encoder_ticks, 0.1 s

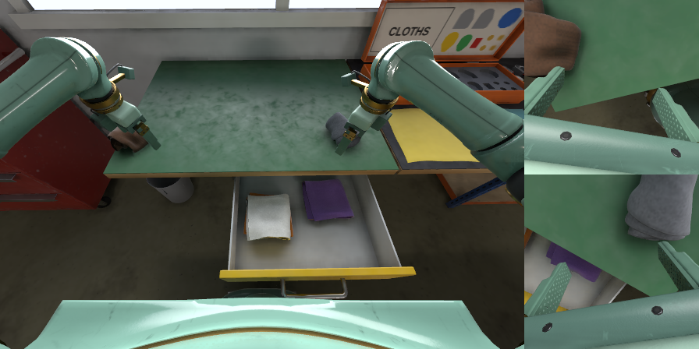R joints 73 43 -58 98 111 -123 41, 544 -248 886, 9 2 -100, 74 -67 6, 102. L joints 70 55 -53 100 109 -120 49, 539 336 899, 15 3 -99, -48 -87 -10, 104. Torso joints 258. Base. Head 0 57. Camera 170 0 1279, 54 0 -84, 0 -100 0
2876,2543,1388,3167,3307,645,2516,102,2843,2670,1444,3189,3285,681,2605,104,258,0,0,2048,2049,2699

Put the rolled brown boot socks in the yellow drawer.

2892,2514,1395,3082,3280,668,2540,102,2850,2660,1457,3110,3260,698,2588,104,258,0,0,2048,2050,2698
